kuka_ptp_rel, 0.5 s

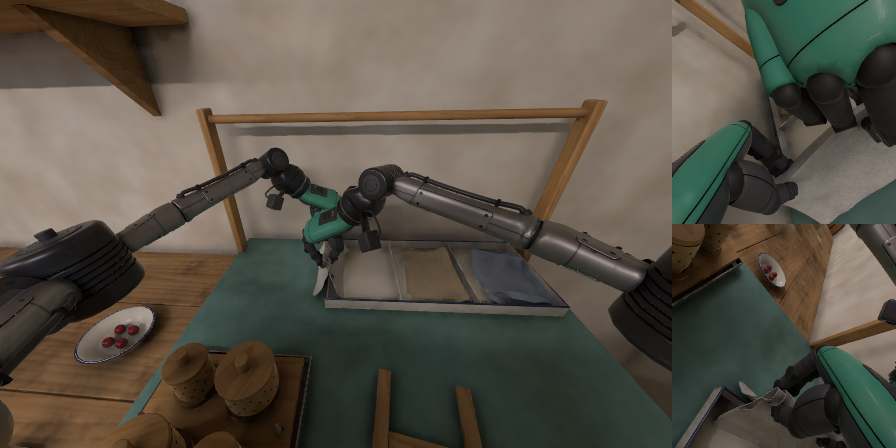R joints 94 12 -82 76 95 -58 -40, 533 137 97, 26 3 -97, -11 99 0, 0, tips 14 37 124, 25 51 126, 6 54 126, -10 43 56, -22 42 51. L joints 88 37 -72 63 106 -66 -62, 652 154 93, 22 -3 -98, -20 98 -7, 0, tips 14 -35 125, 24 -49 125, 6 -50 126, -10 -43 56, -22 -41 51. Torso joints 243. Base. Head 13 24. Camera 148 20 428, 83 20 -52, 22 -98 -3

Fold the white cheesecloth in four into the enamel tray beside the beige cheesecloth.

R: PTP_REL {A1 2.30, A2 -0.16, A3 1.07, A4 0.29, A5 1.16, A6 -1.91, A7 1.12}
L: PTP_REL {A1 2.49, A2 0.50, A3 -0.01, A4 0.60, A5 0.58, A6 -1.90, A7 1.44}
